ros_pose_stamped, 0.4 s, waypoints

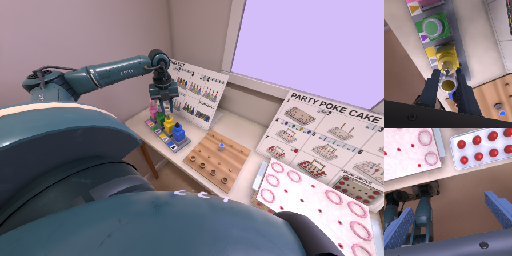R 300 -361 293, 0 0 -100, 0 -100 0, 110. L 389 424 170, 0 0 -100, 77 -64 0, 25. Base. Head 38 46. Camera 93 50 533, 55 43 -72, 62 -79 0
right_pose: {position: {x: 0.3003, y: -0.3609, z: 0.2927}, orientation: {x: -1.000, y: 0.000, z: 0.000, w: 0.000}}
right_gripper: {position: 0.1100}
left_pose: {position: {x: 0.3892, y: 0.4240, z: 0.1702}, orientation: {x: -0.904, y: -0.427, z: 0.002, w: 0.000}}
left_gripper: {position: 0.0254}
base: {forward: 0.0000, left: 0.0000, turn_left: 0.000}
head: {pan: 0.664, tilt: 0.804}

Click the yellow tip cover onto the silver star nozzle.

left_pose: {position: {x: 0.3888, y: 0.4246, z: 0.1617}, orientation: {x: -0.904, y: -0.427, z: 0.002, w: 0.000}}
left_gripper: {position: 0.0155}
base: {forward: 0.0000, left: -0.0002, turn_left: 0.000}
head: {pan: 0.662, tilt: 0.804}
